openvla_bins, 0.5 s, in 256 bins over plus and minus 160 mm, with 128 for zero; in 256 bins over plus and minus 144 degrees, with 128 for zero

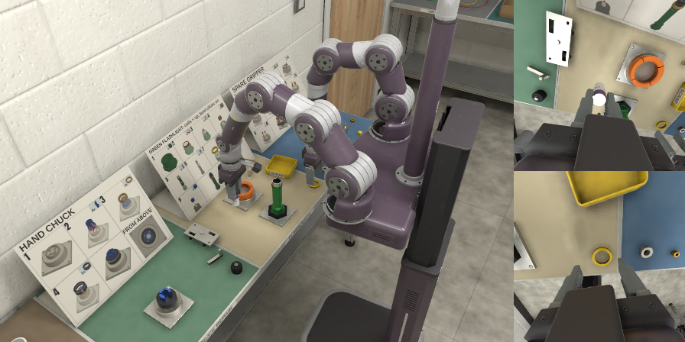R 217 17 1777, 6 76 64, 48 -59 65, 67. L -75 75 1599, 5 76 65, 48 -59 65, 25. Base. Camera 1221, -5 -76 -64

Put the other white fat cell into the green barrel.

128 128 128 128 128 128 181 199 70 102 128 128 128 45 128 128 128
